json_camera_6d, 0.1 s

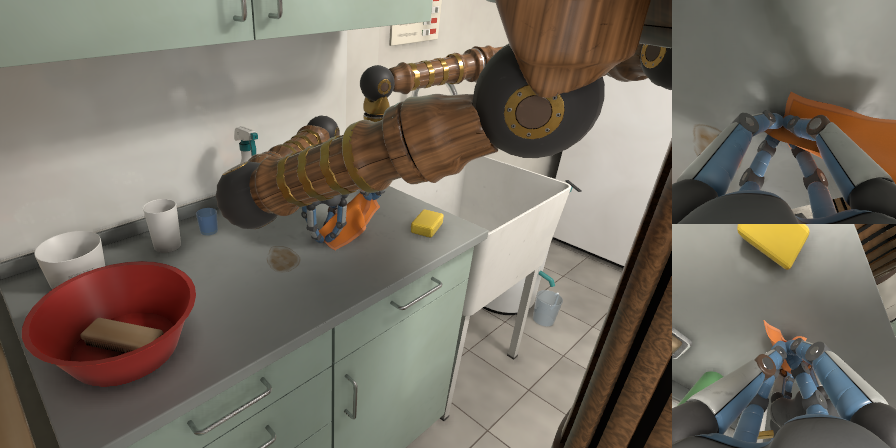R 96 -87 1246, -1 87 49, -67 36 -64, 0, tips 0 -6 182, 11 3 180, 2 14 181, -12 1 182. L -34 26 1263, 0 87 49, 50 -42 75, 8, tips 0 11 180, 14 0 180, 0 -16 180, -17 -2 180. Camera 664, 1 -87 -49
{"right": {"position": [0.096, -0.087, 1.246], "rotation": [0.738, 0.335, -0.586, -0.675, 0.359, -0.645], "gripper": 0.000, "thumb": [0.000, -0.006, 0.182], "index": [0.011, 0.003, 0.180], "middle": [0.002, 0.014, 0.181], "ring": [-0.012, 0.001, 0.182]}, "left": {"position": [-0.034, 0.026, 1.263], "rotation": [-0.864, -0.250, 0.438, 0.504, -0.424, 0.752], "gripper": 0.008, "thumb": [0.000, 0.011, 0.180], "index": [0.014, 0.000, 0.180], "middle": [0.000, -0.016, 0.180], "ring": [-0.017, -0.002, 0.180]}}

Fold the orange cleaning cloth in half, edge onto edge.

{"right": {"position": [0.096, -0.087, 1.246], "rotation": [0.738, 0.335, -0.586, -0.675, 0.359, -0.645], "gripper": 0.000, "thumb": [0.000, 0.014, 0.171], "index": [-0.013, 0.000, 0.166], "middle": [0.000, -0.011, 0.166], "ring": [0.014, 0.000, 0.165]}, "left": {"position": [-0.033, 0.030, 1.265], "rotation": [-0.863, -0.249, 0.439, 0.505, -0.422, 0.753], "gripper": 0.000, "thumb": [0.000, 0.009, 0.179], "index": [0.007, 0.000, 0.179], "middle": [0.000, -0.009, 0.179], "ring": [-0.016, 0.000, 0.179]}}
